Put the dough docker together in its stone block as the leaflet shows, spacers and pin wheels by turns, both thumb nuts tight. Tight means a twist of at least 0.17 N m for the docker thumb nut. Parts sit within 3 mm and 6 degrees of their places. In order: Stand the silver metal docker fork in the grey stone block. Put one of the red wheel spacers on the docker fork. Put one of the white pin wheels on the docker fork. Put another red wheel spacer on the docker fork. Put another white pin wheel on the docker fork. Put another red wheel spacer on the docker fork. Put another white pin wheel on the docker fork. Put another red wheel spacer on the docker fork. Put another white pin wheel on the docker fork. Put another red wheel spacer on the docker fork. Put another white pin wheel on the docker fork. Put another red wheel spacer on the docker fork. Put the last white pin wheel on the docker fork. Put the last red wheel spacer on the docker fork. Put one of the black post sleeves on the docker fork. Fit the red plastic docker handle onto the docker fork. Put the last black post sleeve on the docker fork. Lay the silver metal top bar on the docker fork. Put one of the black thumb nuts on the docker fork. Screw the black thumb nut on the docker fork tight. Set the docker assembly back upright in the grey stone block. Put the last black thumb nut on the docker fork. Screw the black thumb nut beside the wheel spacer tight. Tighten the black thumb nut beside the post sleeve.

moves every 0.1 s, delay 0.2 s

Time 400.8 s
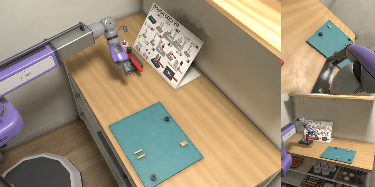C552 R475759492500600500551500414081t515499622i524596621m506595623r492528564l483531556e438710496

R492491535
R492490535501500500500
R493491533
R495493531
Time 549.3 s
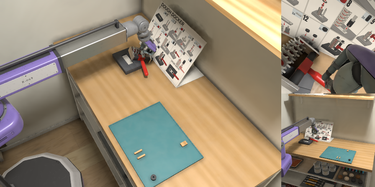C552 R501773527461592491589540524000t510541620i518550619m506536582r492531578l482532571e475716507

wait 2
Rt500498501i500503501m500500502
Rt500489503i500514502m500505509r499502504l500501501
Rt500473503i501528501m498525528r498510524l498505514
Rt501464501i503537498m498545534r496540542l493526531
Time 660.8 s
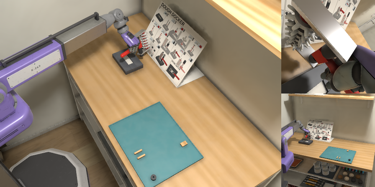C552 R485779539493599488586500449000t515559614i522547618m504535615r492529562l483531556e446727537

hold
Rt504514491i498492496
Rr500501502l501500502
Rt504515491
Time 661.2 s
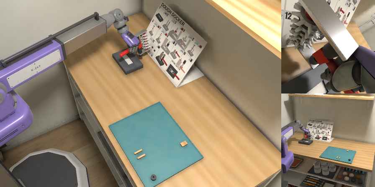C552 R485779539493599488586500449000t515558614i522546618m504534615r492528561l483531556e446727537

hold
hold
hold
hold
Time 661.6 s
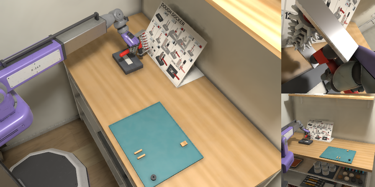C552 R485779539493599488586500449000t515558615i521545617m504534615r492529562l484531557e446727537

hold
hold
hold
hold
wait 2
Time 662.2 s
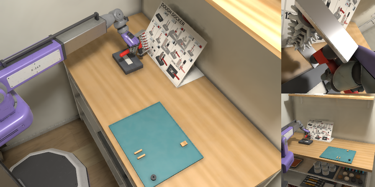C552 R485779539493599488586500449000t515558615i521544617m504534615r492529563l484531557e446727537

hold
hold
R498496495501495499500
R496495490501491498500
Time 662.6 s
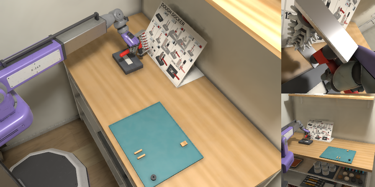C552 R485779539493599488586500449000t515558615i521544617m504534615r492529563l484531557e446727537

R494494487500489498500m500501500
R495493487500489498500t500492505i501505502m502514507r499501503l501500504
R496494488501488498500t504513492i497492497m500499500r499501504
R496495488501488498500t500490506i500504502m501511506
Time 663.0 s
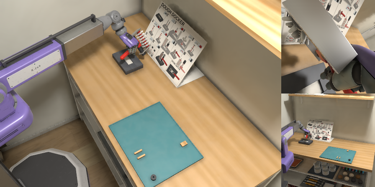C552 R484777535496599487591499459000t516561614i522546618m504535615r492528561l483531556e443726532

R495496490501489497500t499487506i500505502m501512505r499500504l501499504
R495497491500489497500t498486506r499500507l501500508
R496498491500489497500r499500510l501500509
R496498491501488498500i495499500r499501511l501501510
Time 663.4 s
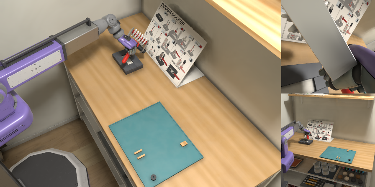C552 R483776531501599487597496475000t517556617i529553620m505541619r492530564l481531558e438725523

R496498492501488498500t497493503i494495499m501507504l501501510
R496498492500489497500t498504497i492486496m500501500r500500506l502501505
R495498492500489497500t501525484i492475491m499490493r500500498l502500499
R495499492501489498500r500499496l502500496
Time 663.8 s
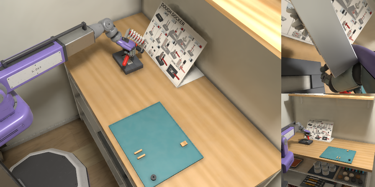C552 R481776528505599487599493491000t520549620i527561623m505546621r491530572l481531566e434726516

R496499492501489498500r500499496
R496497492501489498500t501522486m499492496r500499496l502500496
R495497493501489497500t504518489m500499500r500500497l502500497
R494498492501488497500t504518490i497490495m500500501
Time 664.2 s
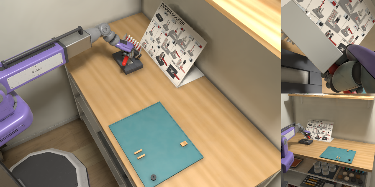C552 R480777525510599488599491507000t516556616i523549619m505536614r492529564l481531560e430727509

R494499492501488497500m500499500
R494499491501489498500t504515491
R493500491502489498500t502510493i495492496r499501503l501500503
R493500491502489497500r499501506l501500505
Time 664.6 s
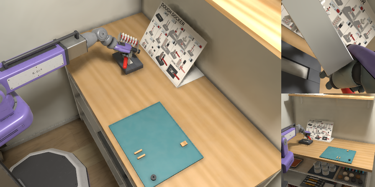C552 R478776523516598490596487523000t518565612i526548619m504534614r492529561l483531557e426728501

R493500491502488497500t497480509i498504502m502516509
R493500491502488497500t501509494i494490496m500502501r500501506l501501505
R493500491502488497500t502512492m500499499r500501506
R494500492502489498500t505521486m499491495r500500501l501500500
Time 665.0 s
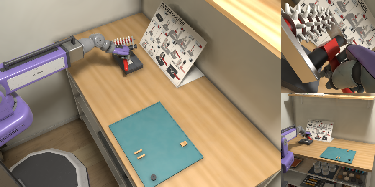C552 R476777520520598494591483538000t517558616i525550620m505540618r492529564l483530560e423729493

R495500492502489498500t501498502i500499500m501507504l501500498
R495501492502489498500t504517489i497489495m499498499
R494501492502489498500i496489495r499500503l501500502
R495501493502489498500t504518488m499495496r500500501l501500501
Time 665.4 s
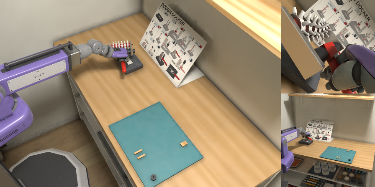C552 R474778517525597499583479552000t516557616i523549619m505537617r492529563l483531559e421731485

R498503495502489498500i499489495m500497498l501500500
R500506497501490499500r500500499l501500499
R501504498501494499500t504517489i498491495l501500498
Ri497492496
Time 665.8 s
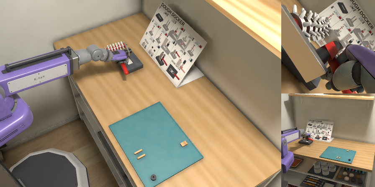C552 R473780515528596504573476564000t516558616i523547618m504534616r492529564l483531559e420733478

hold
R499499499501500501500t505516490
Ri500491496
hold
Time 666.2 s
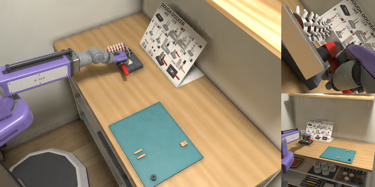C552 R473780515528596505571475566000t514559615i519546618m504534616r491529563l483530557e421734476

hold
Ri499492496
Rt504516490
R499499500
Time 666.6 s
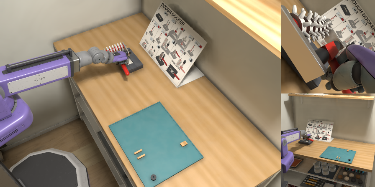C552 R473781515528596506571476566000t515559615i521546618m504534615r491529563l483530557e421734476

Ri500492496
hold
Ri500493497
Ri498497499
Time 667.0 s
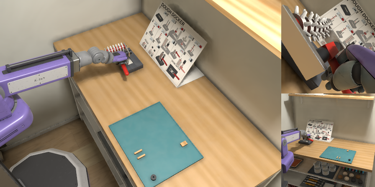C552 R473781515528596506571476566000t515559616i522545617m504534615r492529563l483530557e421734476

Ri497496498
Rt503516490i497492497
hold
hold
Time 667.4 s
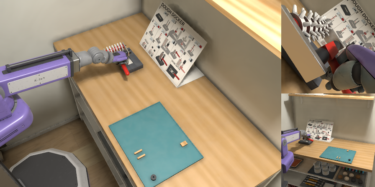C552 R473781515528596506571476566000t515559616i522547618m504534615r492529563l483530557e421734476

Ri498491496
hold
R498500498500499502500i498492496
R496503497498498504500i496495498
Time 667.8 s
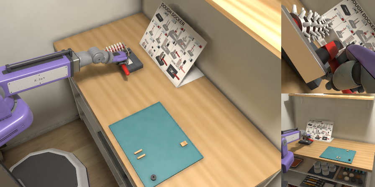C552 R473781515528596506571476566000t515559616i523546618m504534615r491529563l483530557e421734476

R494505495496497506500
R493505495496497507500
R493505494496497507500i498491496
R492506494496497506500
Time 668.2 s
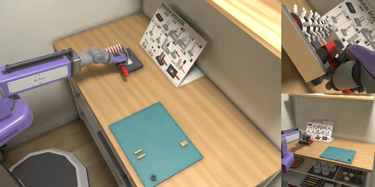C552 R471783514522597502570482569000t515559615i522547619m504534615r492529563l483530557e422734476

R492506494495496506500
R492505495496496506500t505515491
R493505495496497507500i499491496
R492505495496497507500
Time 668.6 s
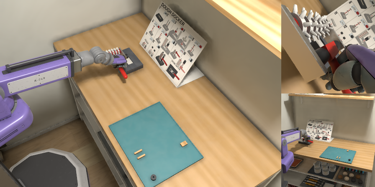C552 R467786511514599496568493573000t514559615i520546618m504534615r491529563l483530557e423734476

R493505496496497507500i498492496
R495504496496497506500t503516490i497496498
R498505497496498507500
R500505499496499508500i497496498m499498498
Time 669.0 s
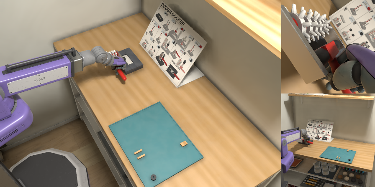C552 R464789510506599490565504576000t516559616i524545618m504534615r492529563l483530557e425734477

R500503500496499508500i497494497
R499501499497499507500
R498500498497499507500
R498500498497499507500
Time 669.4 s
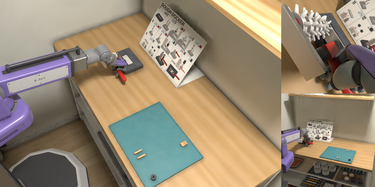C552 R464791509497599483562515577000t516559616i523546618m504534615r492529563l483530557e430733479

R498500499496499508500
R498500499496499508500
R498500499496499508500t502514491
R498499498496499508500
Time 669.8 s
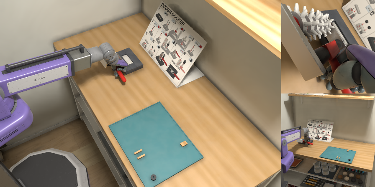C552 R463792508487597478559525577000t516560615i523545618m504534615r492529562l483530557e434733481

R498499498496499508500
R498500498496499508500r500500501
R498500498496499508500m500499499
R498501498496499508500
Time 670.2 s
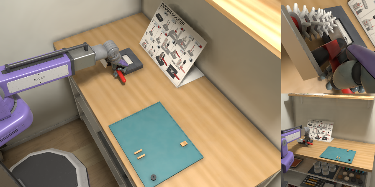C552 R462792508478594473555535576000t516560615i523545618m504534615r492529562l483530557e439732484

R498501498496499506500
hold
hold
R499500499499499503500
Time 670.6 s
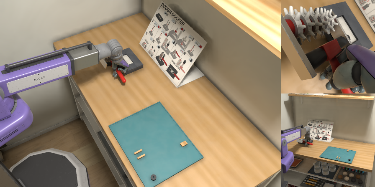C552 R461792507471590468552543574000t516560615i523545618m504534615r492528561l483530557e443732486

R499500498498499505500
R499500498497499507500
R499501498496499507500
R499501498496498506500
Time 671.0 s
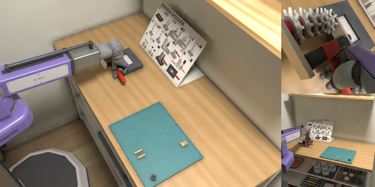C552 R461792507468589466549546574000t516560615i523545618m504534615r492528560l483530557e444732487

R498501498497498506500
R498500498497499507500
R499500498497499507500
R499500498497498506500
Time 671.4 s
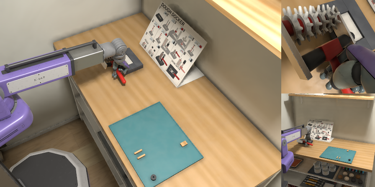C552 R460792506462584462544553573000t516561615i524546618m504534615r492528561l483530557e448732489

R499500498497498506500m500498499
R499500498496499506500
R499500497497499506500t502512492
R499500497497499506500m499497498
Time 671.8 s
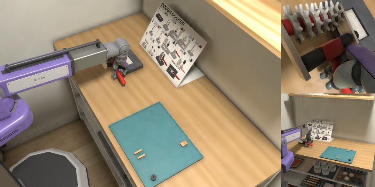C552 R459792505456579457538559571000t516561615i524546618m504535615r492528561l483530557e452733491

R499500497497499506500
hold
hold
Rm500496497
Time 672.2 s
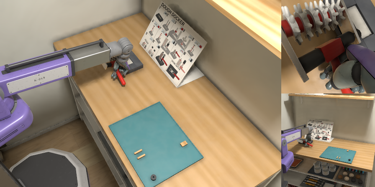C552 R459792505452574454533564569000t516561615i524546618m504535616r492528561l483530557e456734493

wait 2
R500496499500501498500
R501491499501503494500
R502488500502503491500t499484507i500506503m502515508r500501502
R502487501503503490500t497480509m502518510r499501504l501500504
